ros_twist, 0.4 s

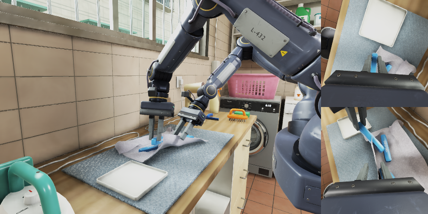R 509 16 61, 28 61 -74, 91 -41 0, 36. L 533 159 90, -6 23 -97, 97 23 0, 17. Base. Camera 187 697 305, 51 -84 -17, -86 -52 1

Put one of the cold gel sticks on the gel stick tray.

right_twist: {linear: {x: 0.014, y: 0.021, z: -0.032}, angular: {x: 0.00, y: 0.00, z: 0.01}}
right_gripper: {position: 0.000}
left_twist: {linear: {x: 0.000, y: 0.000, z: 0.000}, angular: {x: 0.00, y: 0.00, z: 0.00}}
left_gripper: {position: 0.010}
cmd_vel: {linear: {x: 0.000, y: 0.000}, angular: {z: 0.000}}
